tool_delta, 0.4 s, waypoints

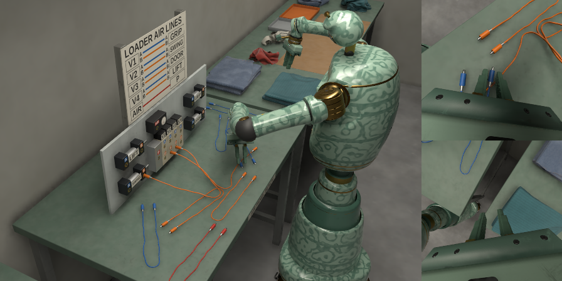R 396 1009 2135, -20 98 -7, -32 0 95, 26. L 147 1208 1594, 8 82 -56, -99 0 -13, 18. Base. Camera 1234, 1 57 82, 100 -1 0

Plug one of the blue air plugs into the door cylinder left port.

R500500500 L493500512500500500500 B500500500
